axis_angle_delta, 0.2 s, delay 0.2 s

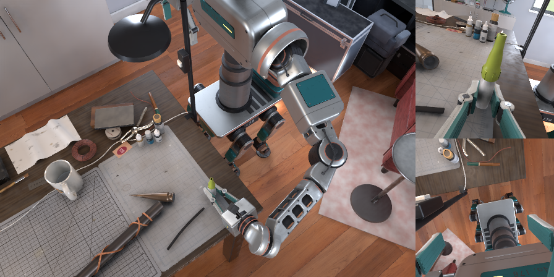R 337 57 339, 0 0 -100, 2 -100 0, 137. L 511 469 33, 4 -93 -36, -100 -5 0, 20. Camera 744 805 1107, -27 -41 -87, -81 58 -2

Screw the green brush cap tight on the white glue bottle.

right position: 2.3 -6.4 -2.6; rotation: 0.02 -0.02 1.00 8.4; gripper: 6.5
left position: 0.3 -9.6 5.1; rotation: 0.13 -0.04 -0.99 10.5; gripper: 0.0
